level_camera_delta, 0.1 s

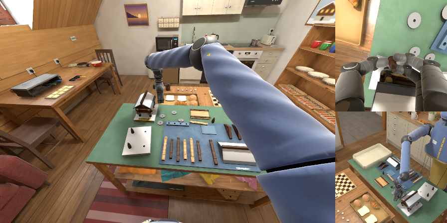R -75 570 807, 1 100 -9, 16 -10 -98, 8, tips 0 -17 159, 15 14 160, -15 13 160. Base. Camera 1479, -1 65 76, 100 2 0

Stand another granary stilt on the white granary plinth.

R508465472500500500492t500505497i500494497m500496497 B500500500
